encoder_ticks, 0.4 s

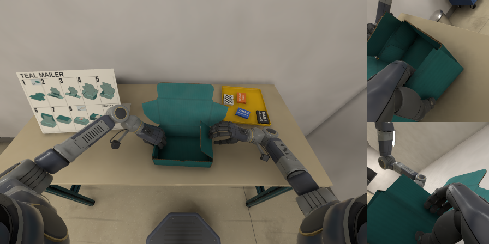R joints 58 40 -77 54 139 -92 -109, 446 -135 935, 2 87 -49, 1 49 87, 44, tips 15 17 124, 21 77 125, 4 75 125, -12 77 122, -28 79 109. L joints 52 56 -90 83 94 -70 -84, 444 123 877, 11 -7 -99, 27 96 -4, 3, tips 14 -40 123, 19 -60 124, 4 -57 124, -13 -55 122, -28 -57 109. Torso joints 637. Base. Head 0 52. Camera 110 0 1491, 61 0 -79, 0 -100 0
2704,2504,1170,2663,3631,1000,803,44,15,17,124,21,77,125,4,75,125,-12,77,122,-28,79,109,2639,2689,1021,2995,3120,1248,1097,3,14,-40,123,19,-60,124,4,-57,124,-13,-55,122,-28,-57,109,637,0,0,2048,2048,2639

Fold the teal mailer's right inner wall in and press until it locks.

2754,2575,1078,2873,3467,1195,960,50,15,16,124,21,79,125,4,79,125,-12,77,122,-28,79,109,2639,2689,1021,2995,3120,1249,1097,0,15,-64,112,20,-44,118,5,-45,117,-13,-56,122,-28,-57,109,637,0,0,2048,2048,2639
